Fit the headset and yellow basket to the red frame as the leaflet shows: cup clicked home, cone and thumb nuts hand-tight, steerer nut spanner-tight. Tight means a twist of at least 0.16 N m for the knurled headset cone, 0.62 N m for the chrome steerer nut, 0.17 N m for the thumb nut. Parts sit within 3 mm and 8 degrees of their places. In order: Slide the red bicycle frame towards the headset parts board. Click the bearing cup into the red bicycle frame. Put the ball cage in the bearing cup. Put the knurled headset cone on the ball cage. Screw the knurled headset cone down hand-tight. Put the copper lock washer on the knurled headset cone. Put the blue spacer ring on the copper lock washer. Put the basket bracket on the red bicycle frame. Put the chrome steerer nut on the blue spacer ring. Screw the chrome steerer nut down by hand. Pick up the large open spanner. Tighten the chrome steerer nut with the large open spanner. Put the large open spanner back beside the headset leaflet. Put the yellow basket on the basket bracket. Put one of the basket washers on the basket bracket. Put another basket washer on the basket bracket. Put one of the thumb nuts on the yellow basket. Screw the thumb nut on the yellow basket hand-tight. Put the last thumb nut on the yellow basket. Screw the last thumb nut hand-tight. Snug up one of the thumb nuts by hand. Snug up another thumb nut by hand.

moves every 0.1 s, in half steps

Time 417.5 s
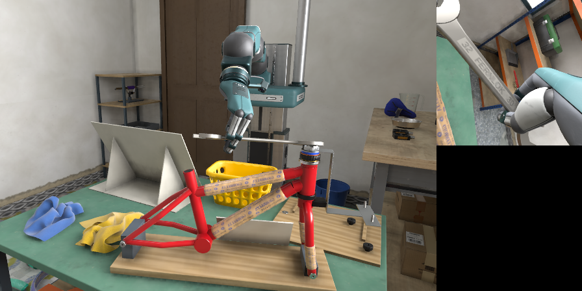C515 R503540413472596495519500402000t516540623i517550624m506545562e524485531

R507466503t503517493i502491496
R507466503500502498500t502516494i501492497
R507466503t502515495i501492497
R509468502t502514495i501492497
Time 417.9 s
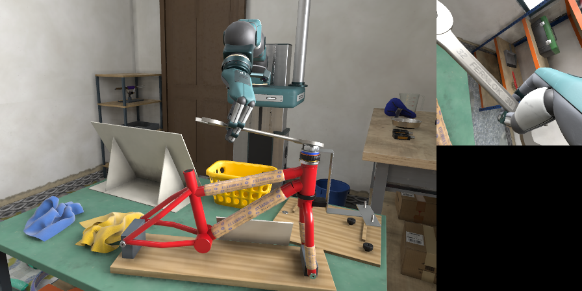C515 R504534413472596494519500402000t515539623i517552624m506545562e524482531

R511468502500500498500t503514495
R511470502t503514495i501492497
R511472504t503513495
R509480502
